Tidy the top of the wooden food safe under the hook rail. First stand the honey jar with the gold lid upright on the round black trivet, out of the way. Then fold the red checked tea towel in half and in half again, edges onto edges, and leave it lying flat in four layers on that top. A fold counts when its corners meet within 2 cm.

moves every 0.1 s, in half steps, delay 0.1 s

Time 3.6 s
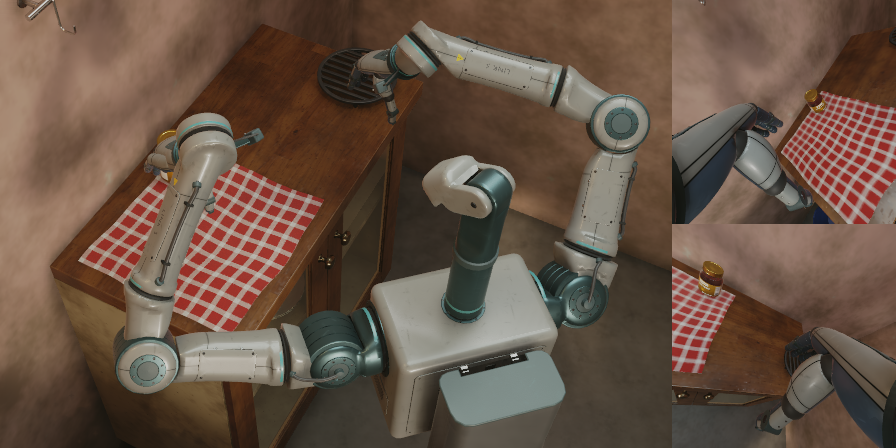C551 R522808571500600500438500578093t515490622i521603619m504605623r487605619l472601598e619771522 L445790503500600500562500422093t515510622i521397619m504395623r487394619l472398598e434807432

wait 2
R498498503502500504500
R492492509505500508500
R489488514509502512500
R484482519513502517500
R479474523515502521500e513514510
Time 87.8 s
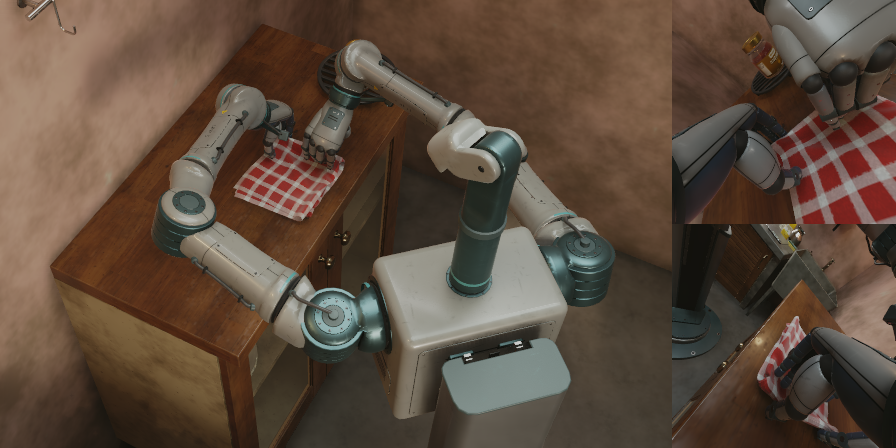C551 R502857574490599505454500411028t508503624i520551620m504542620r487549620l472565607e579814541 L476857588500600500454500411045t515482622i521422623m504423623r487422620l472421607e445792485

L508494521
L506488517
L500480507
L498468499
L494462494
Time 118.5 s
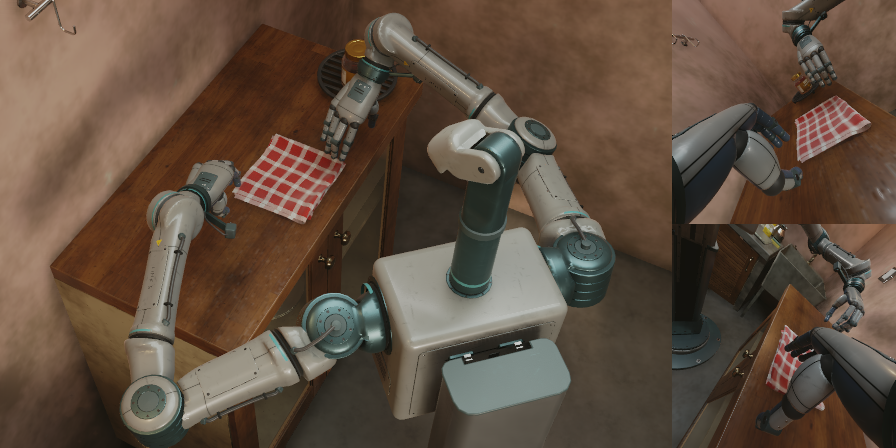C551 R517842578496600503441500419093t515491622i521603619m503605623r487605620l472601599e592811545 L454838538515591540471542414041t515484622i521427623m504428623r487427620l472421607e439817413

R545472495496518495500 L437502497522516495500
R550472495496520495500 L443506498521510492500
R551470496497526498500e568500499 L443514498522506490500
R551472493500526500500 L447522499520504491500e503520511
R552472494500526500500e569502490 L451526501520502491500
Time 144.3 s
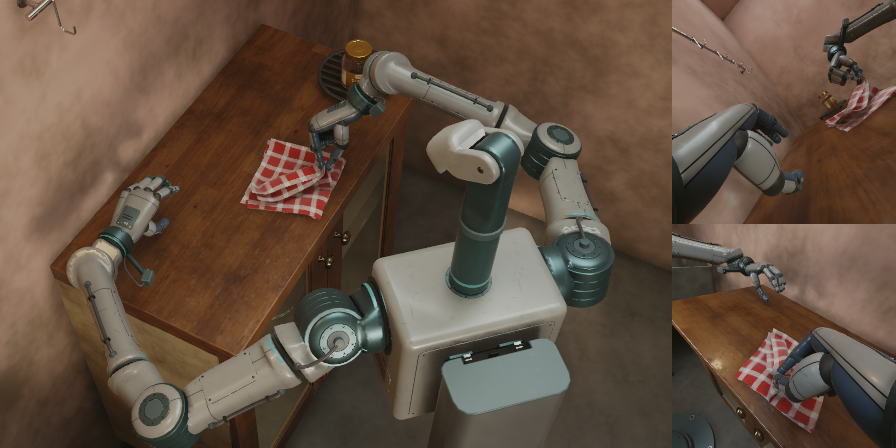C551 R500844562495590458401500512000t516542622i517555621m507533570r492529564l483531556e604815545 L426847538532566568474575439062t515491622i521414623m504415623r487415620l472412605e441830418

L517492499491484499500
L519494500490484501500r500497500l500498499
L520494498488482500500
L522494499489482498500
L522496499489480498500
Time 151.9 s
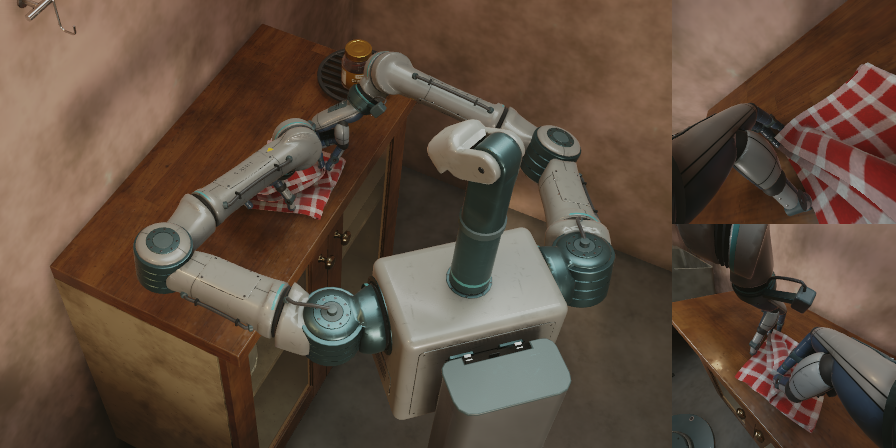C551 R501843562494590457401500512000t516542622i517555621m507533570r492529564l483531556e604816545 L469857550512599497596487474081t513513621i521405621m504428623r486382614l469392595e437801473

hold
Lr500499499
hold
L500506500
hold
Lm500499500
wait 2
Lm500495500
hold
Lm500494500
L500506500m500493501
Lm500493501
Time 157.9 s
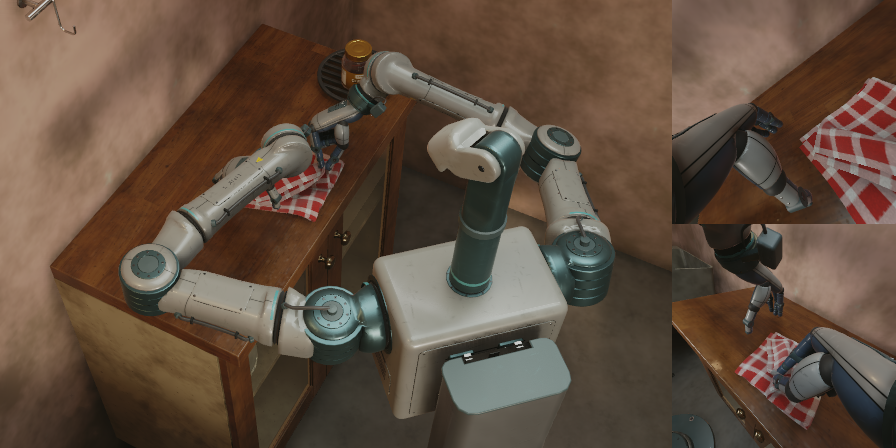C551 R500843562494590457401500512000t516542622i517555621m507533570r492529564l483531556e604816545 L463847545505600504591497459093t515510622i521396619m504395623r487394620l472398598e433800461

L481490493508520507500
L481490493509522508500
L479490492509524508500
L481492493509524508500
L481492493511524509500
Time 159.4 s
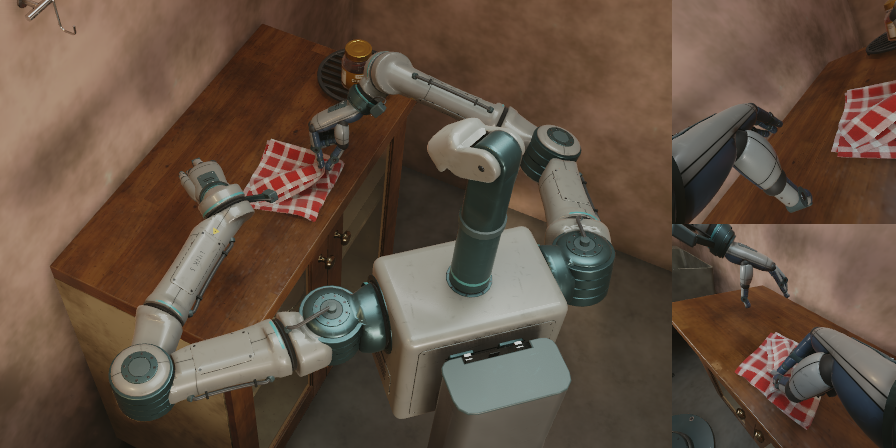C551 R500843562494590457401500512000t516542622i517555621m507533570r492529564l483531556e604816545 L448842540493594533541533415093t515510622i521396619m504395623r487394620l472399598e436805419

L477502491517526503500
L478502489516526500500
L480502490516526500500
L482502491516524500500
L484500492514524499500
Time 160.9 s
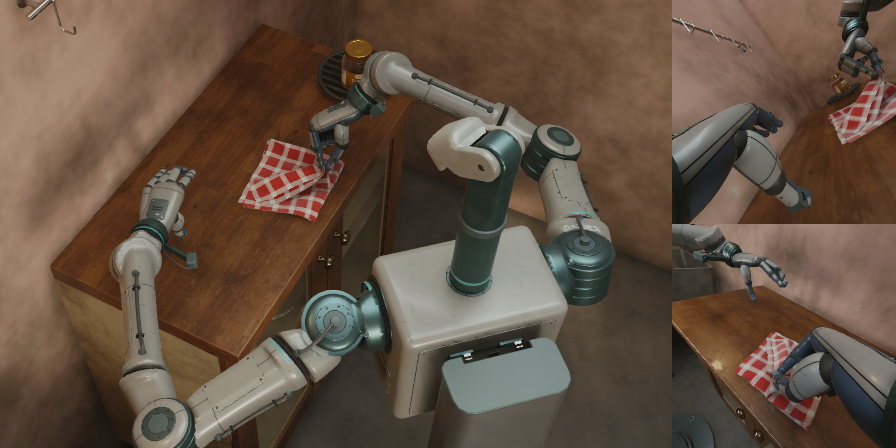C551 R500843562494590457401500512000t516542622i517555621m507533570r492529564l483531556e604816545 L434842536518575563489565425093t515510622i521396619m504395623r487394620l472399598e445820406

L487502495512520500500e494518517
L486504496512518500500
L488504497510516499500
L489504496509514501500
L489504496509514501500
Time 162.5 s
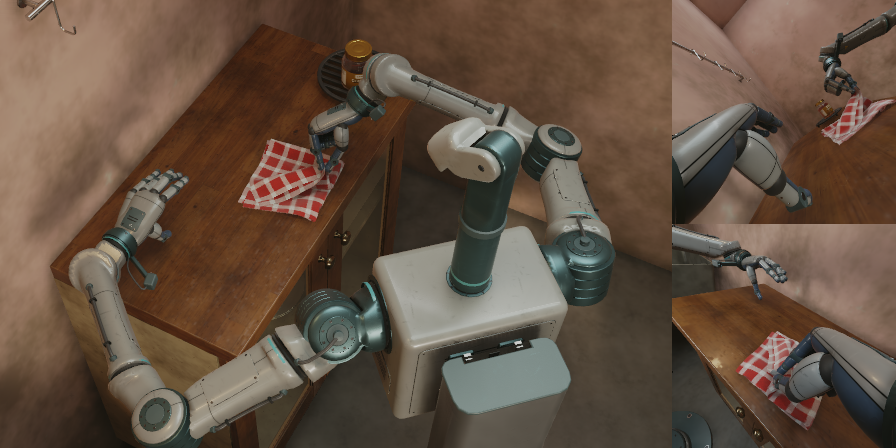C551 R500844561496592461401500511000t516542622i517555621m507533570r492529564l483531556e605816545 L429843534535564568471576443093t515510622i521396619m504395623r487394620l472399598e442827414

R499504486507496500500
R498506485510496499500
R498506485510496499500
R499506483510496499500
R497508482510496499500
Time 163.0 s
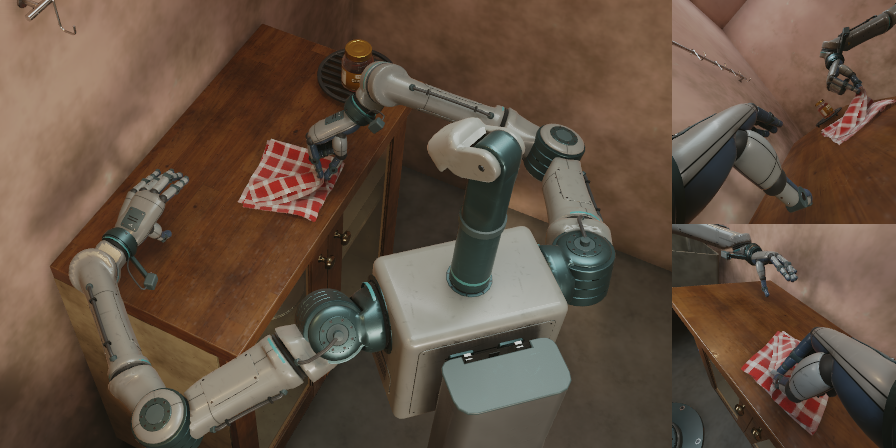C551 R500845557497595468400500507000t516542622i517555621m507533570r492529564l483531556e606815545 L429843534535564568471576443093t515510622i521396619m504395623r487394620l472399598e442827414

R497508482510494499500
R495508481510494499500
R495508481512494500500
R496508479511494502500e501508498
R495508481509494501500
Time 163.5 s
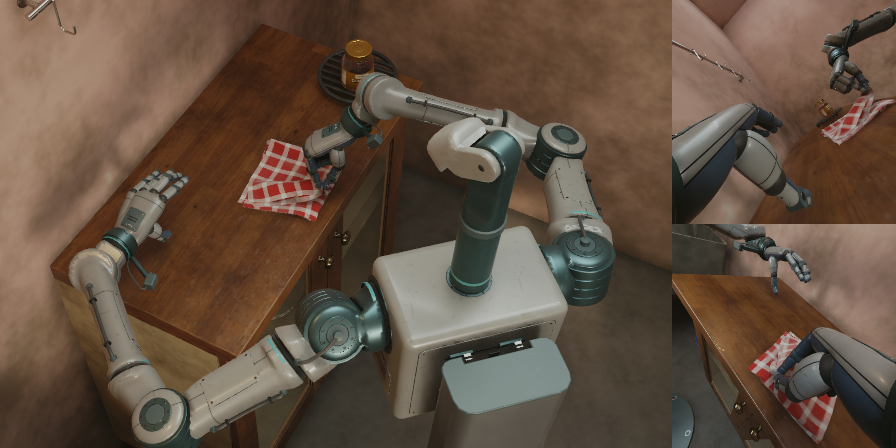C551 R499848553499597477400500502000t516542622i517555621m507533570r492529564l483531556e606815545 L429843534535564568471576443093t515510622i521396619m504395623r487394620l472399598e442827414

R495510481510494499500
R494510483512494500500
R493510480512494500500
R495510481509494501500
R494508483509494501500
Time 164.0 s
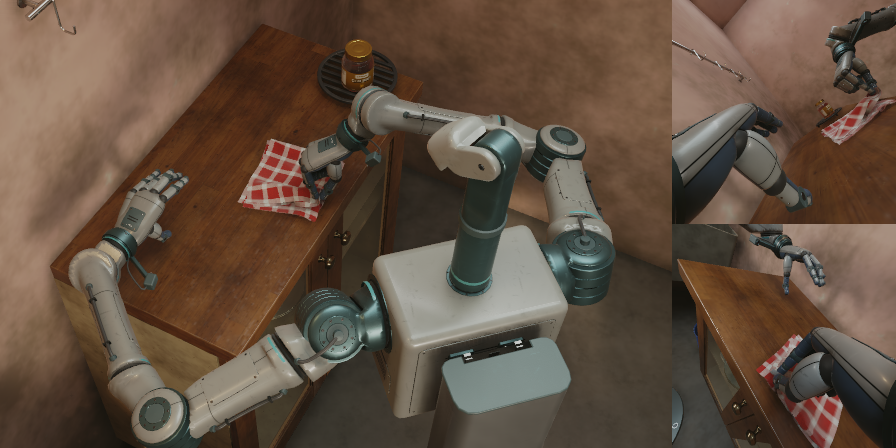C551 R498851548500599487400500497000t516542622i517555621m507533570r492529564l483531556e606816545 L429843534535564568471576443093t515510622i521396619m504395623r487394620l472399598e442827414

R493510484509496501500
R493510484509496501500
R495510485509496501500
R494510487506496501500
R495508490506496501500e496510500
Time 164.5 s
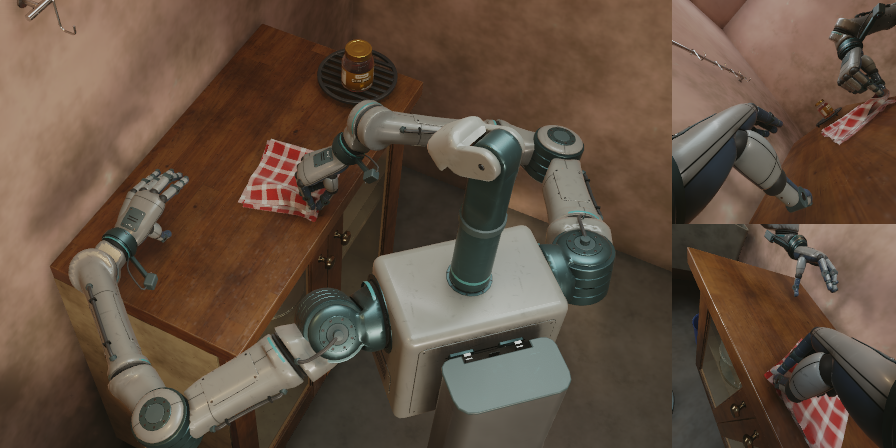C551 R496853544500600496400500492000t516542622i517555621m507533570r492529564l483531556e605816545 L429843534535564568471576443093t515510622i521396619m504395623r487394620l472399598e442827414

R495508490504496500500
R497504493503498499500
hold
hold
R499502497500502500500
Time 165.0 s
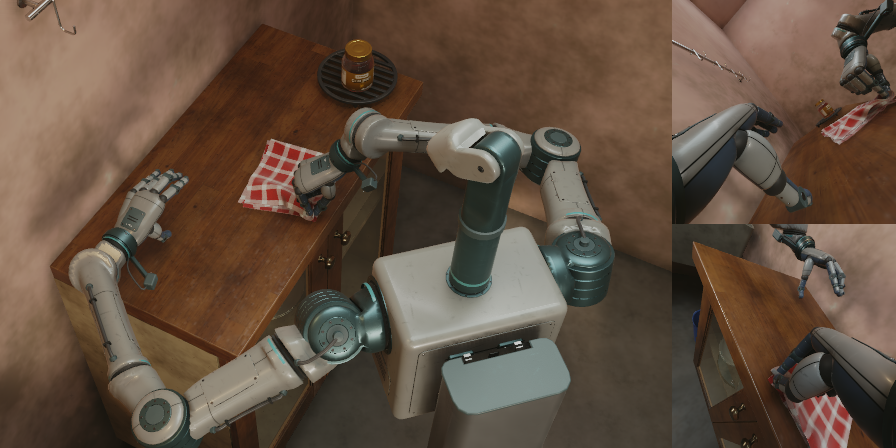C551 R495855542500600499401500490000t516542622i517555621m507533570r492529564l483531556e605817545 L429843534535564568471576443093t515510622i521396619m504395623r487394620l472399598e442827414

R499506497500506500500
R498506496500510500500
R498506496500510500500
R497506493500510500500
R499508495500512500500
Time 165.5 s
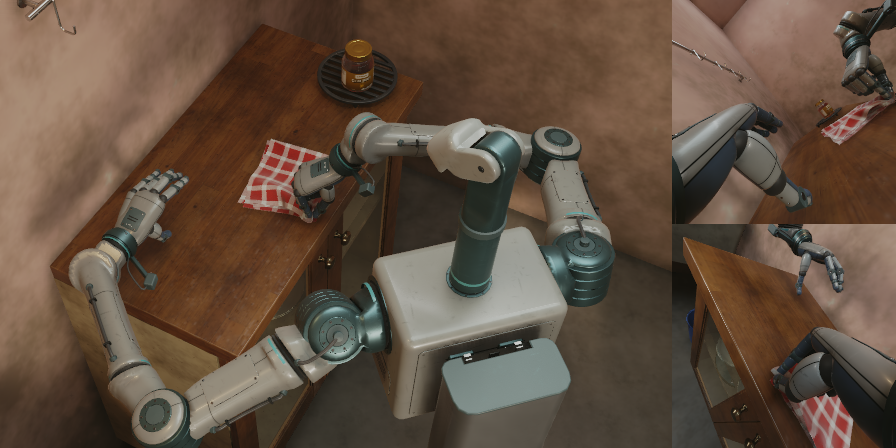C551 R494856541500600499400500496000t516542622i517555621m507533570r492529564l483531556e605817545 L429843534535564568471576443093t515510622i521396619m504395623r487394620l472399598e442827414

R498508496500510500500
R498506496500506500500
R499502497500504500500
hold
hold
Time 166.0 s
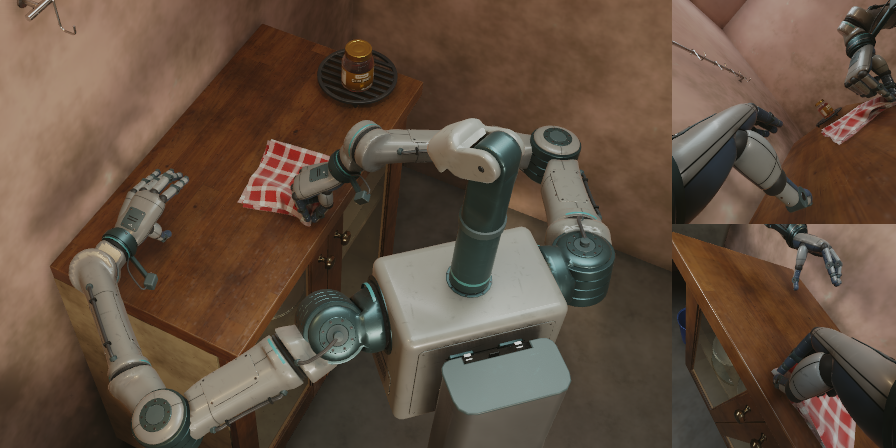C551 R494857540500600499400500503000t516542622i517555621m507533570r492529564l483531556e605816545 L429843534535564568471576443093t515510622i521396619m504395623r487394620l472399598e442827414

R501494503497502501500 L510500499t500492501i500505502m500506500r500506500l500504502
R500488504493502503500 L523500497499498502500t500486500i500511503m500512499r500512500l500508504
R501482505492504505500e505506499 L530500497496496502500t500487500i500511503m500511500
R503480507492504505500 L534500497496496502500t500489500i500510502m500511500r500509499l500505503
R502478508490504505500 L536500498497496501500t500489500i500509501m500512500r500510499l500506502
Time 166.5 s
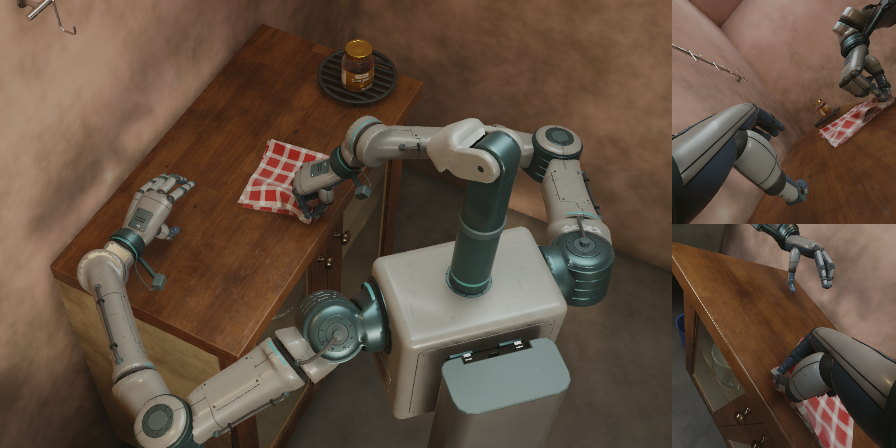C551 R494855540498600495400498506000t516542622i517555621m507533570r492529564l483531556e606817545 L433843534533566568471575441077t515498622i521406622m504405623r487405620l472405602e444828412

R500476512487504506500 L539502498497496501500t500491500i500514501m500512500r500511500l500507503
R500476512487506506500 L540502499496496502500t500493500i500508501m500510500r500512500l500507503
R502474513487506506500 L545502499495496501500t500495500i500506500m500505500r500505500l500506502
R502472515487506506500 L546502502495494501500t500496500m500503500r500504500l501505501
R502474515487506506500 L547502503496494502500t500499500i501500500l501504501
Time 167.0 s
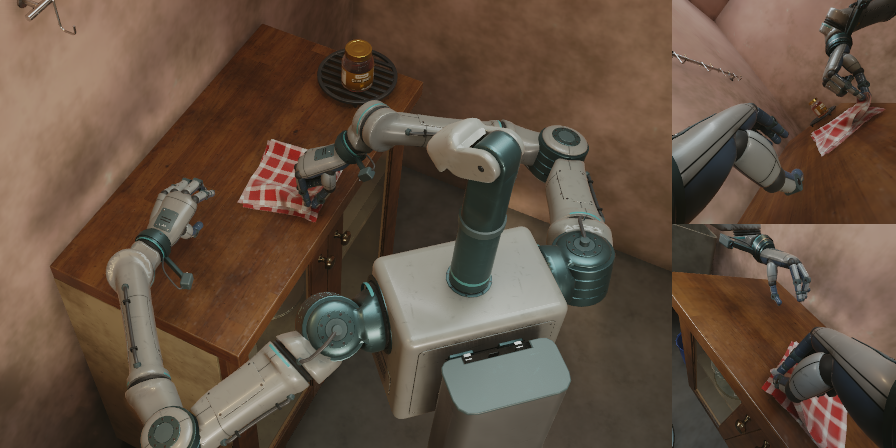C551 R494848543492598485401494511000t516542622i517555621m507533570r492529564l483531556e608816545 L444844533530569566472573437050t515485622i521420623m504421623r487420619l472415606e447827406

R501476517487504506500e505506499 L545504503496496502500i500501500
R501476517487504506500 L542506504495496501500t500499500
R503478518487504506500 L542506504495496501500i500503500m500502500l500502500
R505478519489504507500 L541506506496496502500i500501500m500501500
R504480516490504505500 L536506505497496501500t500495499i500502500m500502500
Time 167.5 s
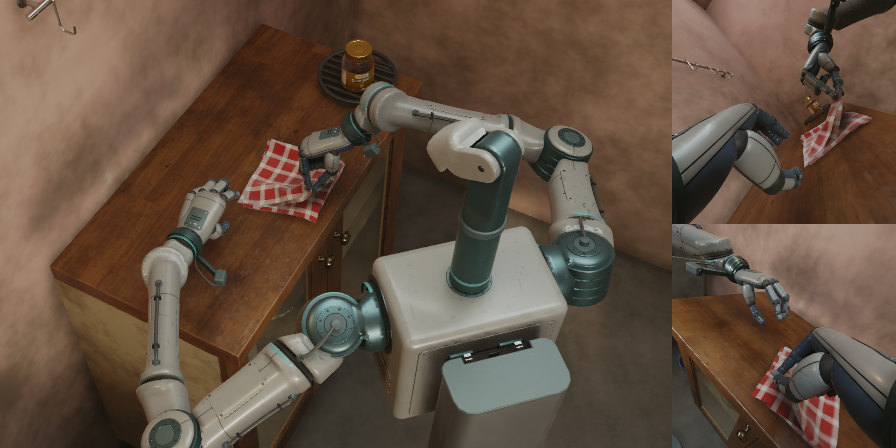C551 R495841548484595472402489517000t516542622i517555621m507533570r492529564l483531556e610816545 L457846534525572564474569432045t515483622i521423623m504423623r487422619l473420607e447823403

R502484515491504504500 L533506503497496501500t499500500i500499500m500499500
R501486514492504505500 L528506503
R502488513492504505500 L526504504497498501500t500502500i500499500
R502494508496502502500
hold
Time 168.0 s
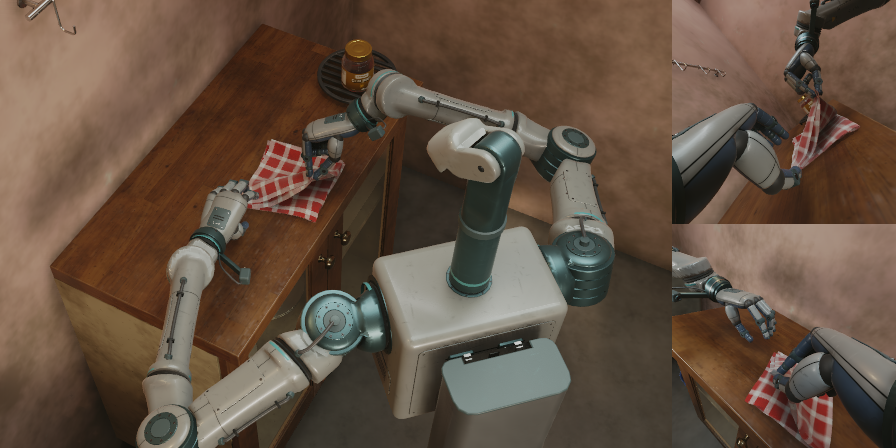C551 R495837551480592466403486521000t516542622i517555621m507533570r492529564l483531556e611816545 L465847535522574563476567430045t515482622i521422623m504423623r487422619l473420606e446820403

L500500500
hold
Lt500495500i500505500m500505500r500505500l500507501
L507504504
L516506508i500507500m500505500r500505500
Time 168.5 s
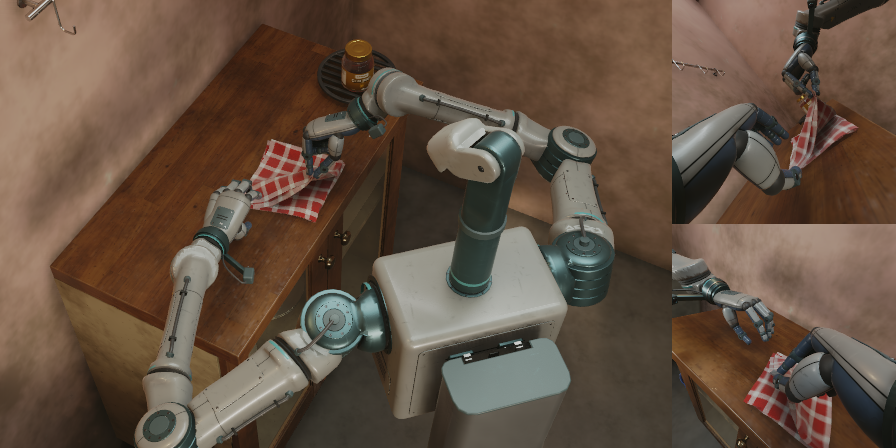C551 R495837551479592466403486521000t516542622i517555621m507533570r492529564l483531556e611816545 L465847535522574563476567430043t515482622i521423623m504423623r487423620l473422607e446819404

L522508511t500496500i500504500m500504500r500504500
L523510512t500498500m500501500
L526510515t500492498i500505499m500503499
L526510518t500498500i500502500m500501500
L528508519i500499500
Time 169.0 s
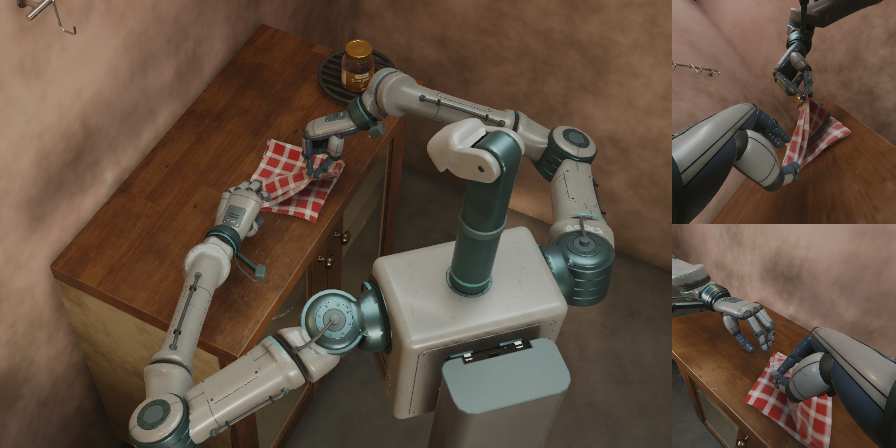C551 R495837551479592466403486521000t516542622i517555621m507533570r492529564l483531556e611816545 L471849538522574563476567430030t515475621i521431623m504429623r487429620l473427607e443818407

L528508519t500502501
L526508523
L524506526t500501500
L520506528
L519504527
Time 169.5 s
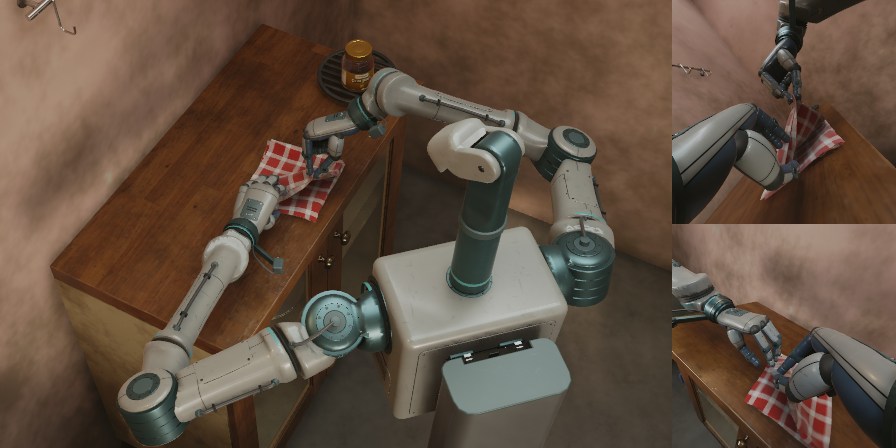C551 R495836551479592466403486521000t516542622i517555621m507533570r492529564l483531556e611816545 L478851544522574563476567430029t515474622i521430623m504430623r487429620l473427607e438815417

L516502528
L510502527
L503500525
L501500522
hold
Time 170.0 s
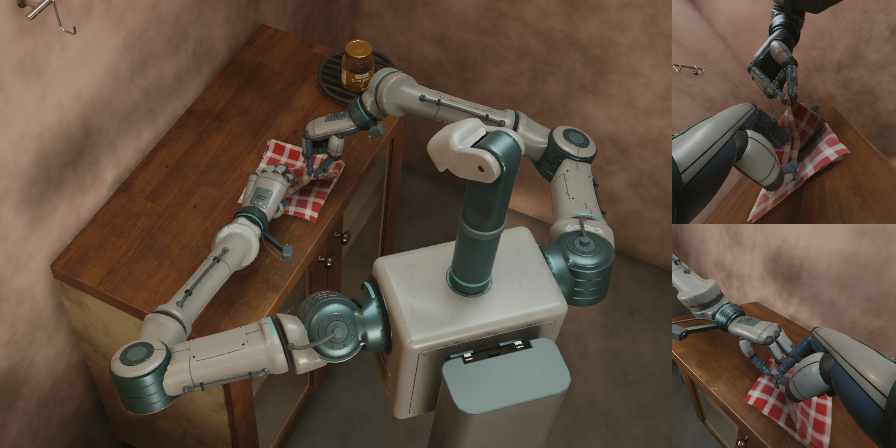C551 R495837551479592466403486521000t516542622i517555621m507533570r492529564l483531556e611816545 L482852552522574563476567430030t515475622i521430623m504430623r487429620l473427607e434812427

L499500502
hold
hold
L499500490
L492498479
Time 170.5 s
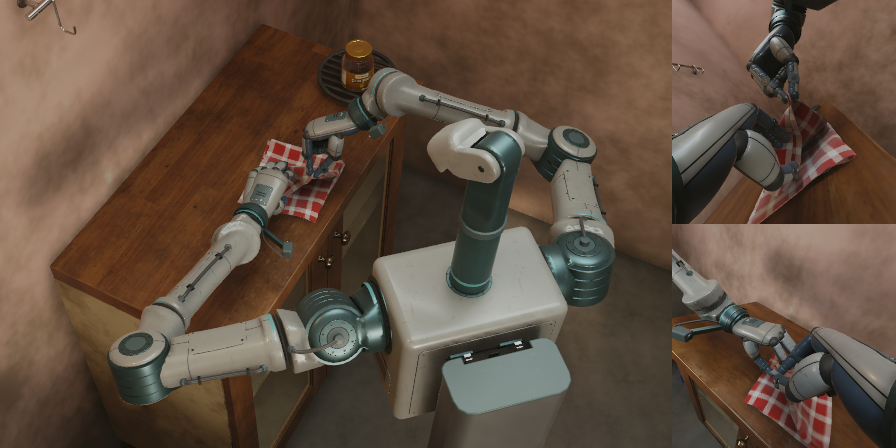C551 R495836551479592466403486521000t516542622i517555621m507533570r492529564l483531556e611816545 L481852553522574563476567430030t515475622i521430623m504430623r487429620l473427607e433810429

L485494470
L480490467
L476492469497502501500
L470492473496502502500
L467492473493502503500e511478469
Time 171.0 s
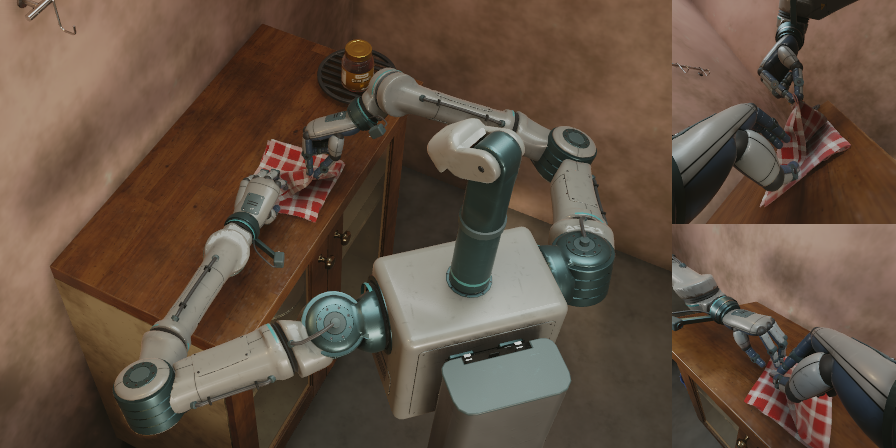C551 R495836551479592466403486521000t516542622i517555621m507533570r492529564l483531556e611816545 L477851546522575563475566429030t515475622i521430623m504430623r487429620l473427607e437814418

Re498506499 L464490474493504503500
L463490476495504501500
L462490477495502501500
L463492480493502503500e509486482
L465494484495504501500
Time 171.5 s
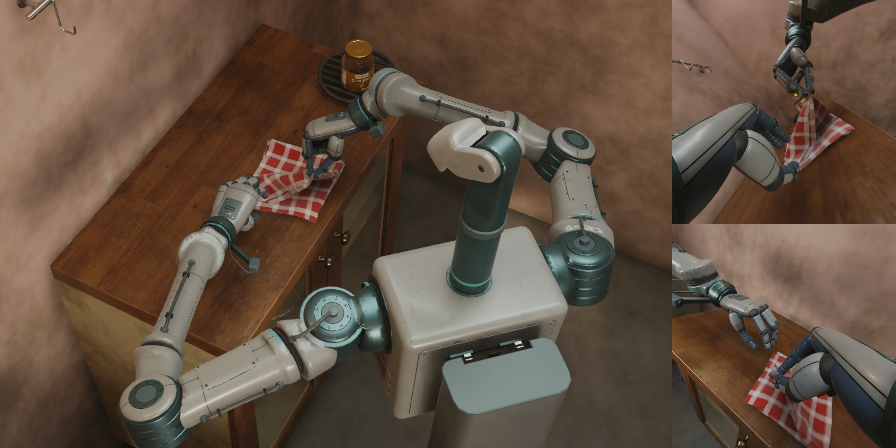C551 R495837551479592465403486521000t516542622i517555621m507533570r492529564l483531556e611817544 L467848539522578558472562427030t515475622i521430623m504430623r487429620l473427607e441811410

L468494488495502501500
L472492492497502501500
L481496496
hold
hold
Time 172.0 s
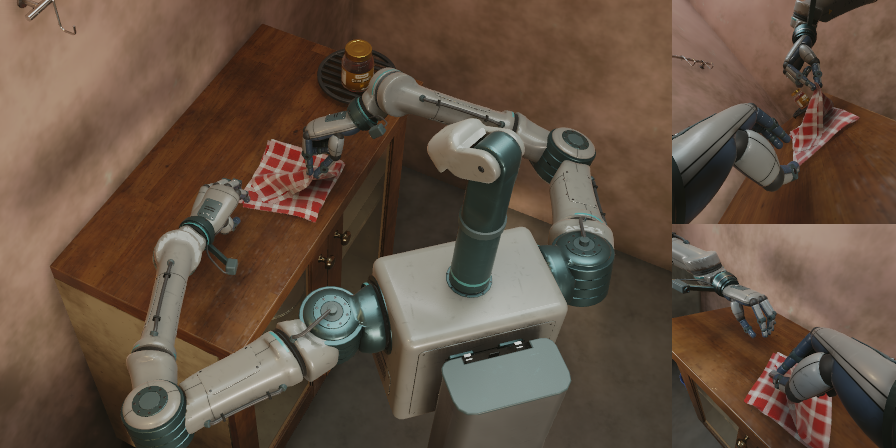C551 R495836551479592466403486521000t516542622i517555621m507533570r492529564l483531556e611817544 L460846535522581555469559425030t515475622i521430623m504430623r487429620l473427607e442810408

hold
Lt504498501i500496500m500499500l500501500
Lt527486499i501477499m500488502r500495501l499500500
Lt546467487i504451488m500458499r498475500l496490499
Lt546449471i505442475m500441489r496449490l492473492
Lt521441459i504456472m501438473r496441476l490464483
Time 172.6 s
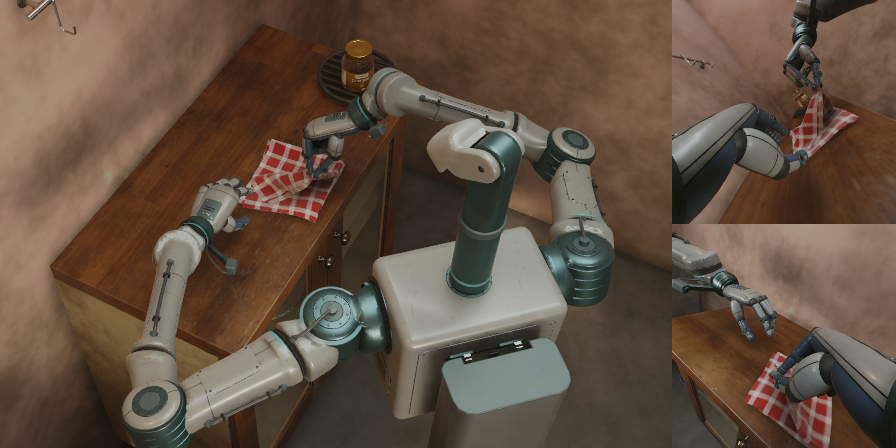C551 R495837551479592466403486521000t516542622i517555621m507533570r492529564l483531556e611817544 L460847535522581555470559425038t542462621i522405621m504414625r487421621l471425607e442810408

Lt493450463m501461476l492466477
Lt485470477i501492491l496479483
Lt491490492i499501501m500497497
Lt497505505i494521518m499516513r500506505l500499499
Lt495521512i491552528m499563523r501540521l501517513
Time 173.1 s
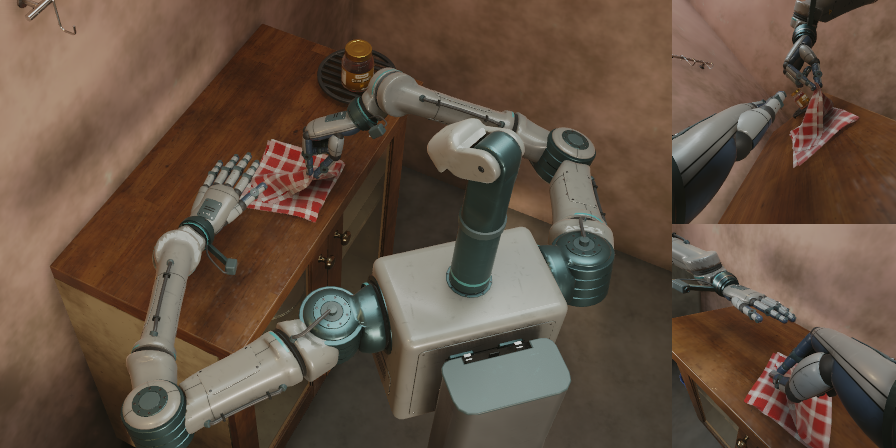C551 R495837551479592466403486521000t516542622i517555621m507533570r492529564l483531556e611817544 L460847535522581555469559425025t558397574i526361594m505352600r483362597l461382584e442810408

Lt485534512i493576521m500593503r505584509l509554518
Lt473543503i497562508m502586477r508591479l516575497
Lt471538494i500535498r507563460l516564476
Lt481524494l516532470
Lt490512497i500504499m501506492l507508486
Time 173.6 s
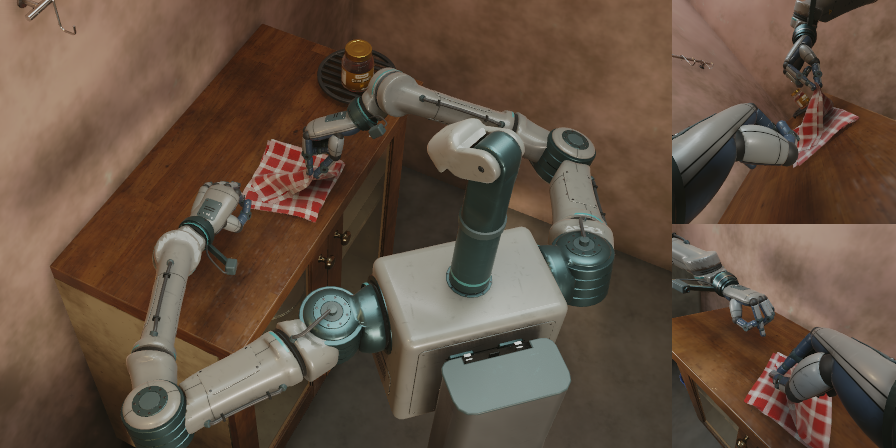C551 R495837551479592466403486521000t516542622i517555621m507533570r492529564l483531556e611817544 L460847535522581555470559425000t528447584i517444621m506459596r491465585l477462583e442810408

Lt496505498m501504493r500502496l502503493
L505502503497500501500i501504499m500502494l500501497
L511506509i501504499m500501496l501501497
L517510515497500501500
L521514520496500502500
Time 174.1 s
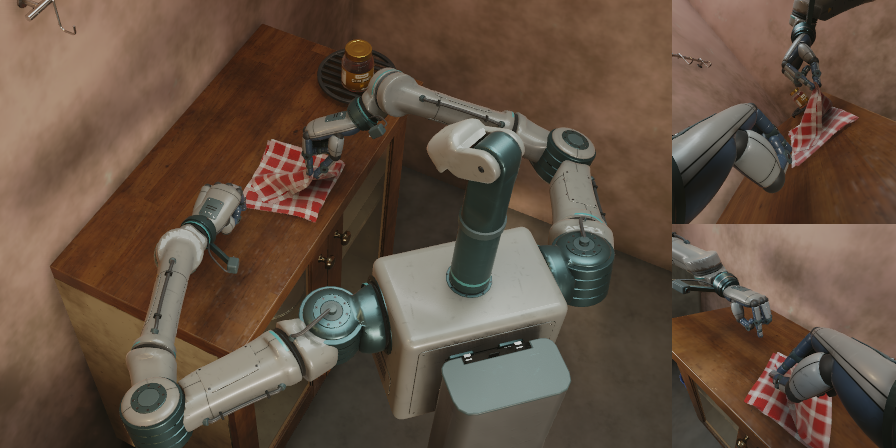C551 R495836551479592466403486521000t516542622i517555621m507533570r492529564l483531556e611817544 L461847536522581554469558425000t522455580i518449620m506463589r491469578l480468571e441809409

L522516522496500502500t499500500
L522518525496500502500
L522518525496500502500
L524518526
L522518525
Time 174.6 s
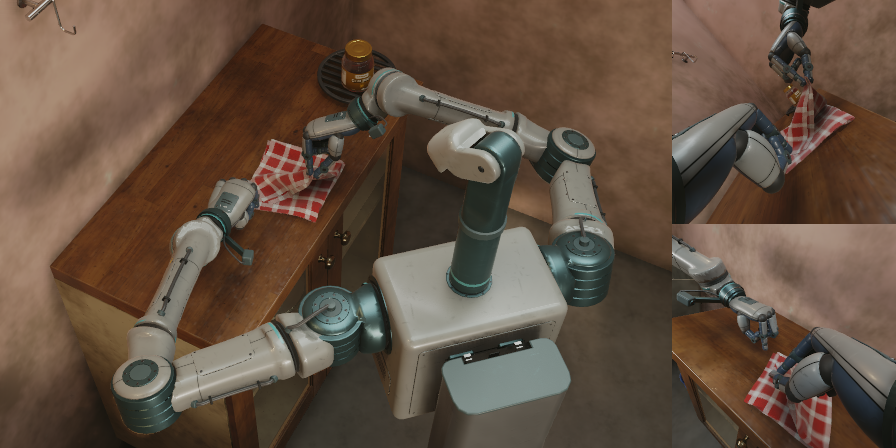C551 R495837551479592466403486521000t516542622i517555621m507533570r492529564l483531556e611817544 L467852542521584551468555423000t521455580i518450619m506463588r491469578l480468571e437806417

L519518523
L515516521
L515514518
L510510511
L504504505
